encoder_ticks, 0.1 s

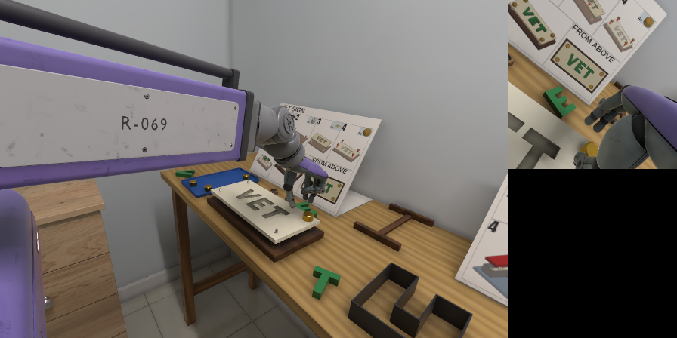R joints -15 80 13 -16 -43 27, 636 141 94, 3 1 -100, 100 -5 3, 37, tips 15 22 121, 24 74 123, 6 73 123, -9 31 78, -18 32 70. Torso joints 701. Base. Camera 186 -230 391, 59 73 -36, 78 -62 2
1872,2954,13,1868,1555,2352,37,15,22,121,24,74,123,6,73,123,-9,31,78,-18,32,70,701,0,0,2048

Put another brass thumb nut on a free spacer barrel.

1819,2948,8,1847,1606,2394,37,15,21,121,24,74,123,6,74,122,-9,31,78,-18,33,71,701,0,0,2048
